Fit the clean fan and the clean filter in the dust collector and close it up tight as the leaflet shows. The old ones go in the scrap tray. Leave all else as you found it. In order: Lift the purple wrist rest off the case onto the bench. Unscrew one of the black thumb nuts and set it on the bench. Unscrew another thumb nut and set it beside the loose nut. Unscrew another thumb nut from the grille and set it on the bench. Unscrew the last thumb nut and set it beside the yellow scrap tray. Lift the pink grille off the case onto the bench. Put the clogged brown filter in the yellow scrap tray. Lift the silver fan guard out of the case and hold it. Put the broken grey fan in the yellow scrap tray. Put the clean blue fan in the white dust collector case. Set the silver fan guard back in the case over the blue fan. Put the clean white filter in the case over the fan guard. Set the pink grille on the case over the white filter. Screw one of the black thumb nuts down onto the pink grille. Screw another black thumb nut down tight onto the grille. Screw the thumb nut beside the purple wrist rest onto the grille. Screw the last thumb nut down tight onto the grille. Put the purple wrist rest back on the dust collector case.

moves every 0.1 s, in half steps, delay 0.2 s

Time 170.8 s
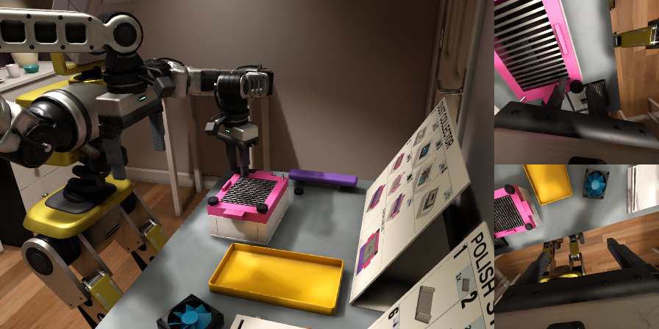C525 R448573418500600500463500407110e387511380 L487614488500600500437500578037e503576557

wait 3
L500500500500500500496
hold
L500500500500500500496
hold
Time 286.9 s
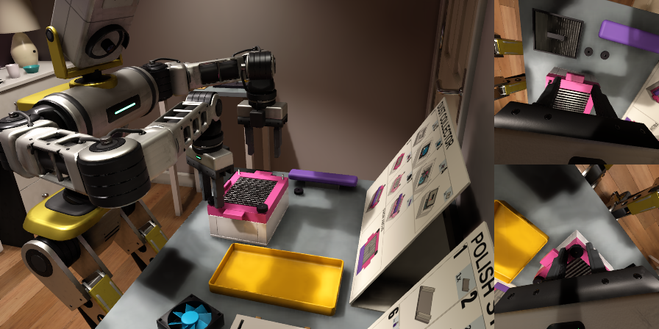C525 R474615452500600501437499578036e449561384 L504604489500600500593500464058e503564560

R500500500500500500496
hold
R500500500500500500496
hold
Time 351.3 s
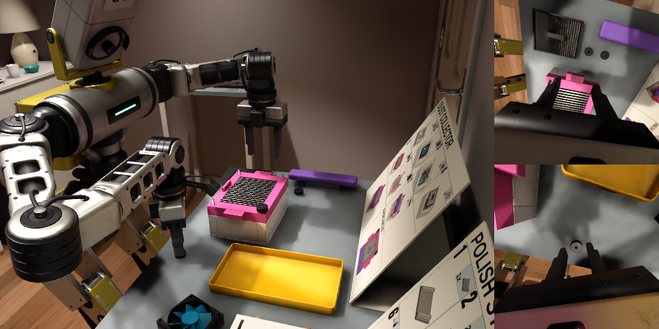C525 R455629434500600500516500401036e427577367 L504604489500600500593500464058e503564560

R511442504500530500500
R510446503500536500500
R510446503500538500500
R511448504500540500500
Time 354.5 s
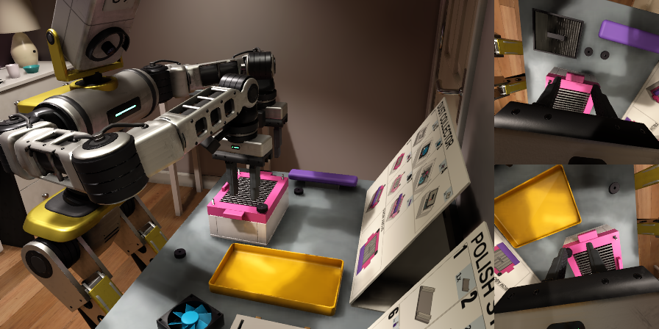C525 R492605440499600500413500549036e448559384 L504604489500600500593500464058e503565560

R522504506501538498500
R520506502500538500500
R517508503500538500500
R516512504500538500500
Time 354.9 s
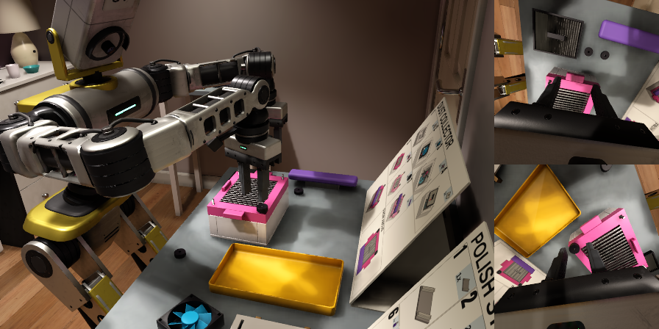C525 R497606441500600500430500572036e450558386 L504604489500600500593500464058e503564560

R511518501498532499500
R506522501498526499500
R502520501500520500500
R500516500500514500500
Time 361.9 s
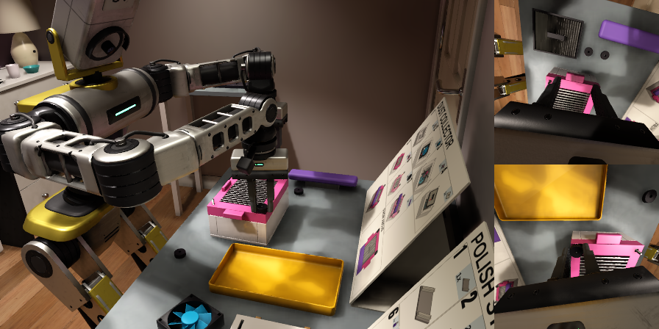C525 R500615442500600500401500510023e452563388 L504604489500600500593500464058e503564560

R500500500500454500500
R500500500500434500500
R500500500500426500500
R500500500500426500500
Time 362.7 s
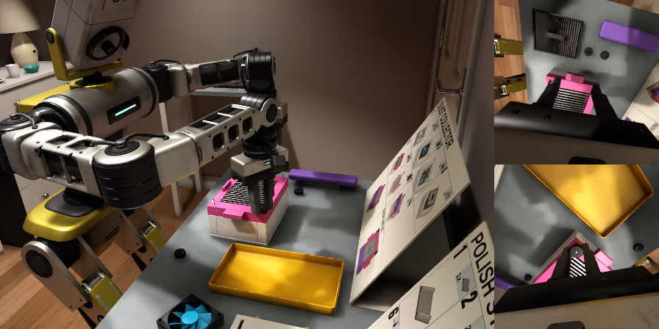C525 R500615442500600500423500437023e452564388 L504604489500600500593500464058e503564560

R500500500500426500500
R500500500501426498500
R500500500501426498500
R500500500500426500500
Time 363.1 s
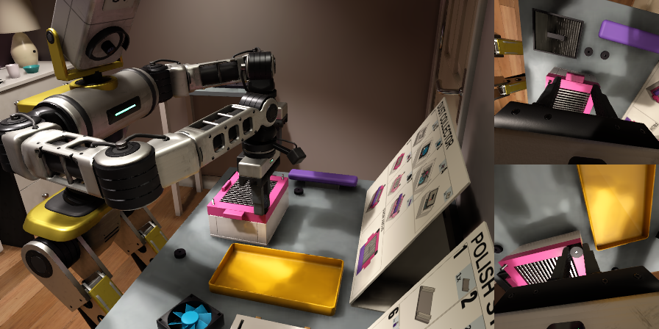C525 R500615442500600500468500405023e452564388 L504604489500600500593500464058e503564560

R500500500500426500500
R500500500500426500500
R500500500500444500500
R500500500500474500500
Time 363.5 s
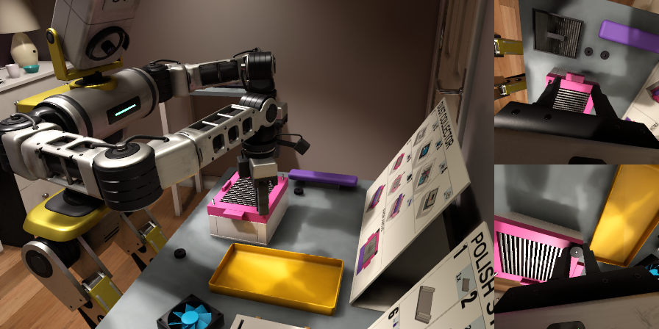C525 R500615442500600500523500403023e452565388 L504604489500600500593500464058e503564560

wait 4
R499498502
hold
R500500500
R499500502
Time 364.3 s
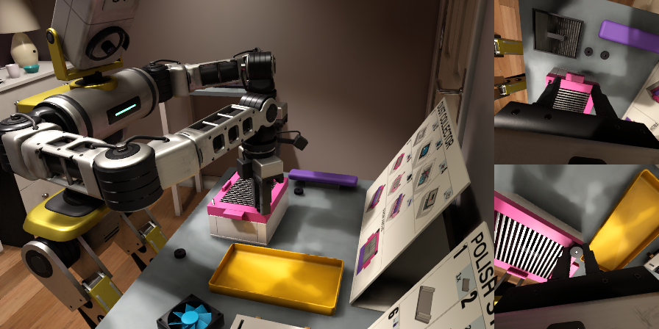C525 R500615442500600500540500409023e452565388 L504604489500600500593500464058e503564560

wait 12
R500500500
hold
hold
R500500500500500500515
R500500500500500500513
hold
hold
hold
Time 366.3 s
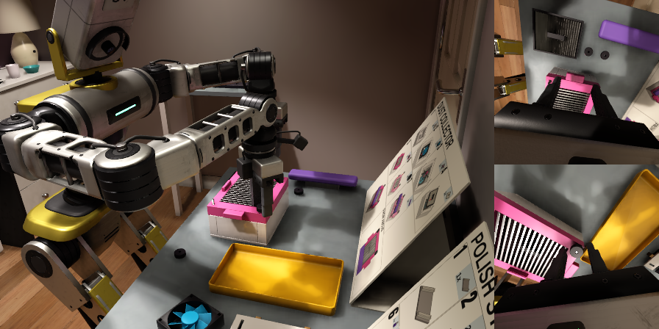C525 R500615442500600500540500409037e452565388 L504604489500600500593500464058e503564560

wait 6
R500500500500506500500
R500500500500528500500
R500500500500550500500
R500500500500560500500
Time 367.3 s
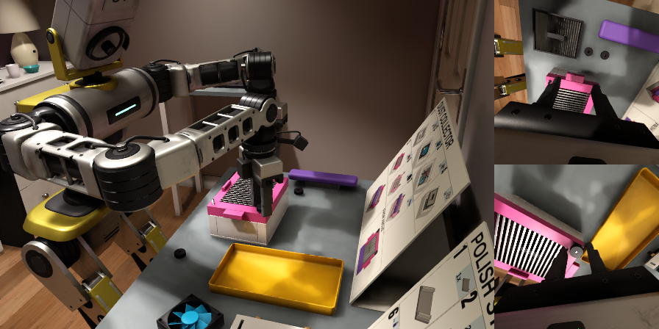C525 R500615442500600500536500407036e452565388 L504604489500600500593500464058e503564560

R500500500500562500500
R500500500500562500500
R500500500500562500500
R500500500500560500500
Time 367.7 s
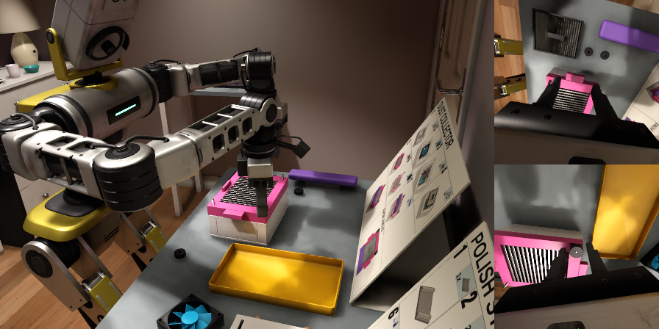C525 R500615442500600500492500400036e452565388 L504604489500600500593500464058e503564560

R502500501500560500500
R502500501500562500500
R500500500500562500500
R498500499500560500500
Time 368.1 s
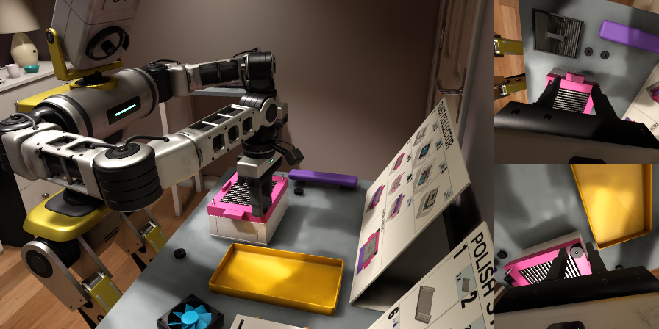C525 R500615442500600500448500414036e452565388 L504604489500600500593500464058e503564560

R498500499500560500500
R500500500500562500500
R500500500500562500500
R500500500500562500500
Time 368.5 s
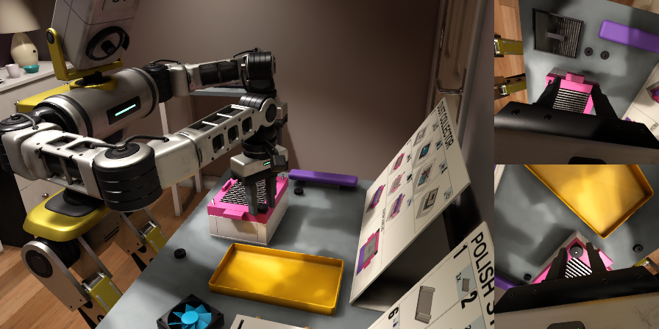C525 R500615442500600500416500446036e452565388 L504604489500600500593500464058e503564560

R500500500500560500500
R500500500500560500500
R502500501500562500500
R502500501500562500500
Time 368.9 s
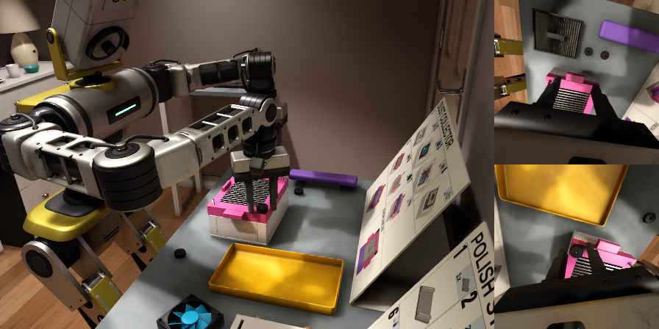C525 R500615442500600500401500484036e452564388 L504604489500600500593500464058e503564560

R500500500500562500500
R500500500500560500500
R500500500500560500500
R500500500500562500500
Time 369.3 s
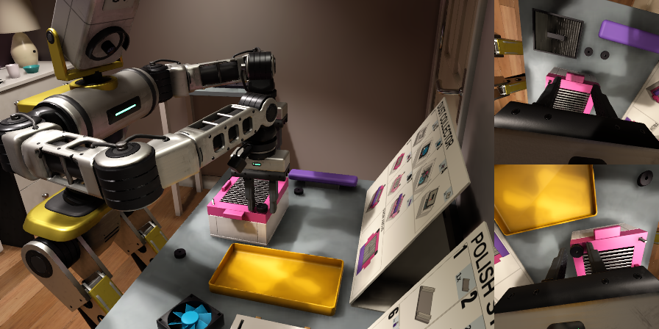C525 R500615442500600500407500536036e452564388 L504604489500600500593500464058e503564560

R500500500500562500500
R498500499500562500500
R498500499500560500500
R500500500500554500500
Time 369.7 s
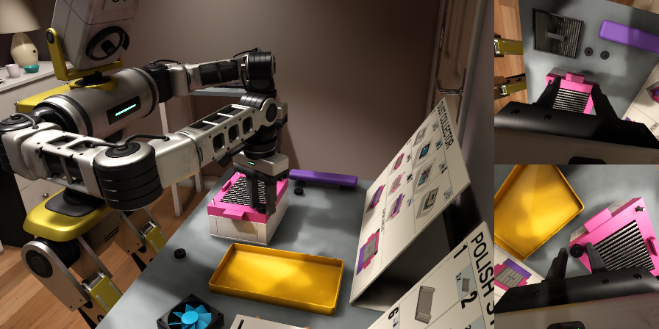C525 R500615442500600500433500574036e452564388 L504604489500600500593500464058e503564560

R500500500500534500500
hold
R500500500
hold
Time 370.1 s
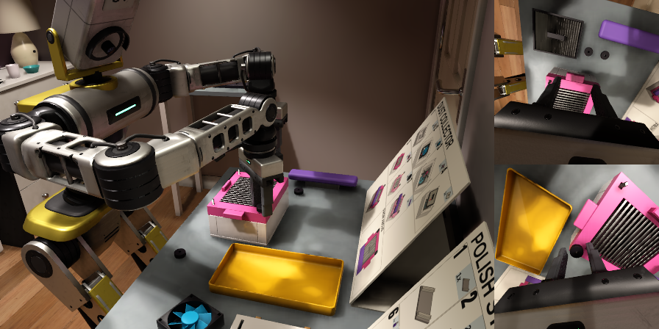C525 R500615442500600500460500592036e452564388 L504604489500600500593500464058e503564560

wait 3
R500500500500500500496
hold
R500500500500500500496
hold
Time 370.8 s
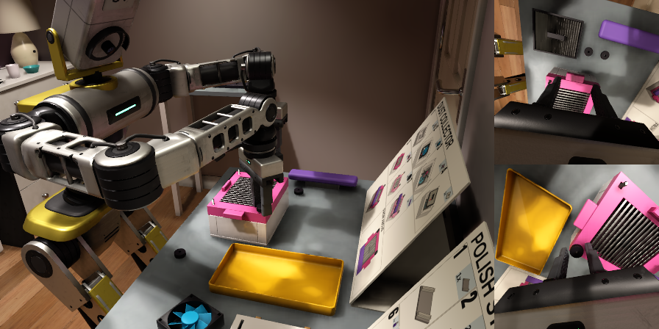C525 R500614442500600500460500592032e452564388 L504604489500600500593500464058e503564560

R500500500500500500496
hold
R500500500500500500496
hold
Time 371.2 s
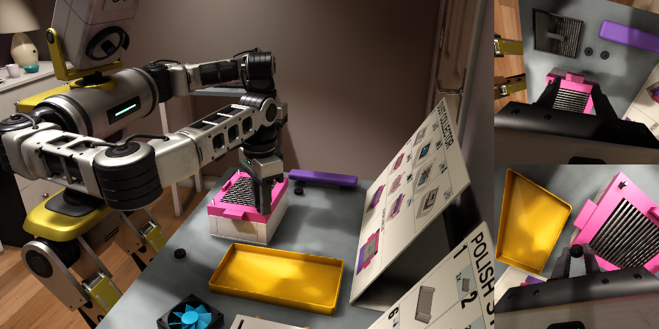C525 R500614442500600500460500592024e452564388 L504604489500600500593500464058e503564560

R500500500500500500496
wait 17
R500500500500492500500
R500500500500464500500
R500500500500436500500
R500500500500422500500
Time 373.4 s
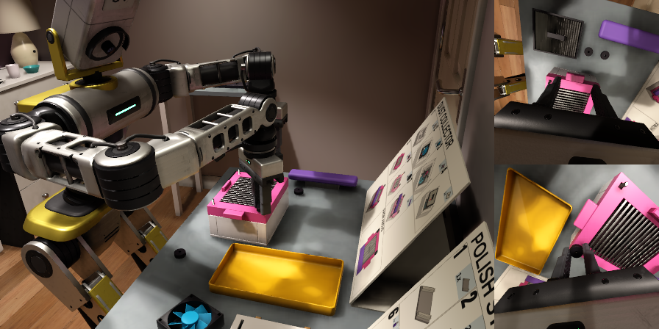C525 R500614442500600500458500591023e452564388 L504604489500600500593500464058e503564560

R500500500500420500500
R500500500500420500500
R500500500500422500500
R500500500500422500500
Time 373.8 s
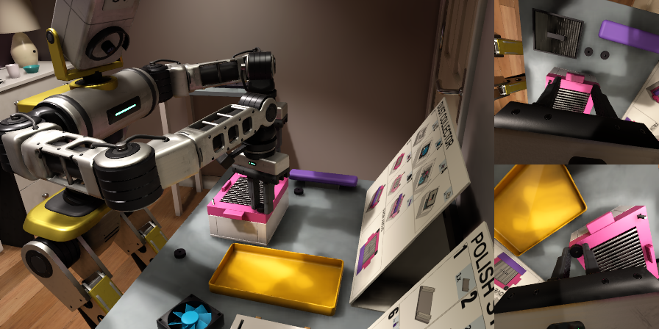C525 R500614442500600500417500556023e452565388 L504604489500600500593500464058e503564560

R500500500500420500500
R500500500500420500500
R500500500500420500500
R500500500500420500500
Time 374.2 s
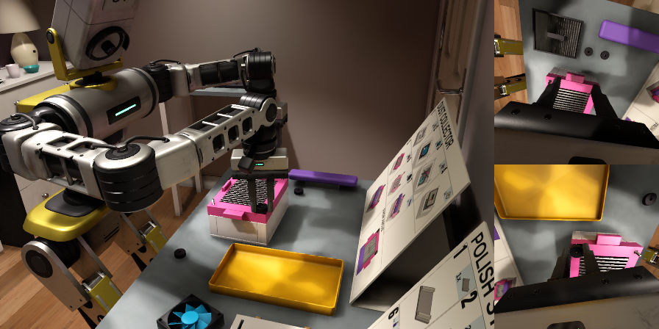C525 R500614442500600500400500500023e452565388 L504604489500600500593500464058e503564560

R500500500500422500500
R500500500500422500500
R500500500500420500500
R500500500500420500500
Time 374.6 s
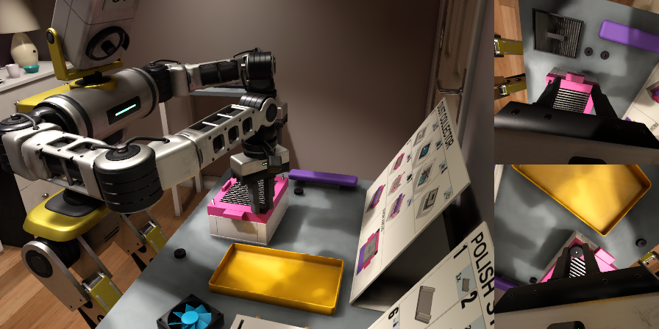C525 R500614442500600500417500444023e452565388 L504604489500600500593500464058e503564560

R500500500500422500500
R500500500500422500500
R500500500500420500500
R500500500500420500500
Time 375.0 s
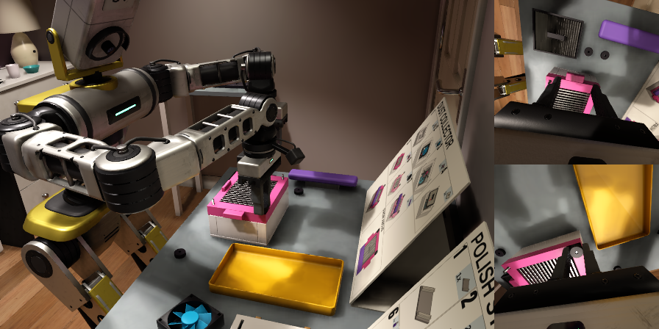C525 R500614442500600500463500407023e452565388 L504604489500600500593500464058e503564560

R500500500500420500500
R500500500500428500500
R500500500500458500500
R500500500500486500500
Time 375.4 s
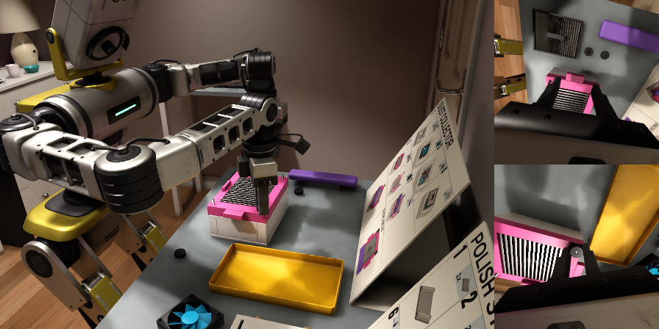C525 R500614442500600500522500403023e452566388 L504604489500600500593500464058e503564560

hold
hold
hold
hold
R501498498
hold
R500500500
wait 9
R501500498
hold
hold
hold
hold
hold
hold
R500500500500500500515
R500500500500500500513
